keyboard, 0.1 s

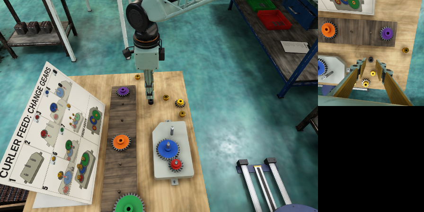R -42 635 589, 1 100 -1, 0 1 100, 40. Base. Camera 719, 0 78 62, 100 1 0

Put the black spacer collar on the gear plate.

> f10
